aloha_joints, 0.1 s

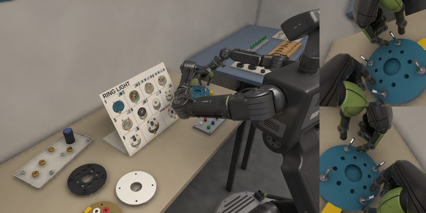R joints 71 24 -67 68 76 -61 -14, 619 -69 887, 0 0 -100, 63 78 0, 16, tips 15 25 125, 15 68 126, 6 44 74, -10 40 66, -22 39 59. L joints 65 23 -60 78 58 -66 7, 605 54 888, 0 0 -100, -78 63 0, 16, tips 15 -25 124, 15 -69 125, 6 -44 74, -10 -41 66, -22 -39 59. Torso joints 387. Base. Camera -374 876 1614, 71 -44 -55, -54 -84 -2
[1.143, 0.396, -1.054, 1.353, 1.019, -1.151, 0.129, 0.17, 0.015, -0.025, 0.124, 0.015, -0.069, 0.125, 0.006, -0.044, 0.074, -0.010, -0.041, 0.066, -0.022, -0.039, 0.059, 1.240, 0.413, -1.165, 1.182, 1.330, -1.061, -0.236, 0.16, 0.015, 0.025, 0.125, 0.015, 0.068, 0.126, 0.006, 0.044, 0.074, -0.010, 0.040, 0.066, -0.022, 0.039, 0.059, 0.387, 0.000, 0.000, 0.000]

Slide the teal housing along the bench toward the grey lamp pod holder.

[1.141, 0.398, -1.054, 1.361, 1.016, -1.152, 0.135, 0.10, 0.015, -0.030, 0.124, 0.015, -0.065, 0.125, 0.006, -0.044, 0.075, -0.010, -0.041, 0.066, -0.021, -0.039, 0.059, 1.240, 0.413, -1.166, 1.183, 1.329, -1.061, -0.236, 0.07, 0.015, 0.032, 0.125, 0.015, 0.063, 0.126, 0.006, 0.043, 0.074, -0.010, 0.040, 0.066, -0.021, 0.039, 0.059, 0.387, 0.000, 0.000, 0.000]
